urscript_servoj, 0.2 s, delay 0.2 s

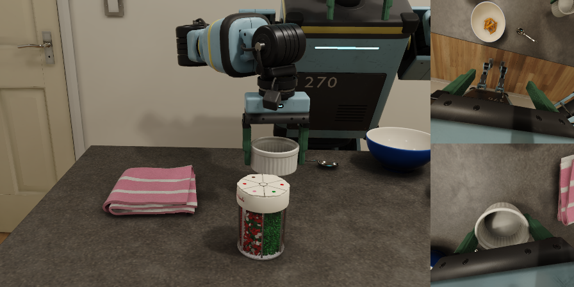R joints 122 30 -86 67 92 -96 35, 628 -224 983, 0 1 -100, 5 -100 -1, 89. L joints 157 7 -82 85 -51 103 -94, 364 -31 1224, 0 0 -100, 0 -100 0, 110. Torso joints 398. Camera 1388 -294 1291, -94 -5 -35, -5 100 0
servoj([2.1254, 0.5168, -1.5058, 1.1751, 1.6020, -1.6817, 0.6088]) # right
rq_move(49) # right
servoj([2.7360, 0.1171, -1.4342, 1.4907, -0.8902, 1.8006, -1.6376]) # left
rq_move(0) # left
set_torso([0.398])

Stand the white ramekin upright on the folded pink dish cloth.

servoj([2.1140, 0.6128, -1.4849, 1.1062, 1.5736, -1.6970, 0.4422]) # right
rq_move(72) # right
servoj([2.7359, 0.1182, -1.4339, 1.4923, -0.8901, 1.8003, -1.6370]) # left
